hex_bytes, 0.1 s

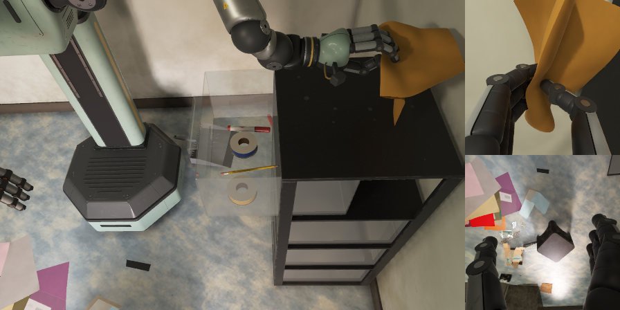R -561 622 354, 0 100 0, 100 0 -2, 126, tips 0 -75 145, 23 74 147, 0 74 147, -23 74 147. L 282 505 586, 100 9 -3, -9 100 1, 0, tips 0 5 142, 23 -7 145, 0 -12 148, -23 -7 146. Camera 1560, -6 82 57, 100 8 0

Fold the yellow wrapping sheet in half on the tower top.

800800800800800800000800800800800800800800800800800800800803805805800800800FFF800800800800800800800800800800800800
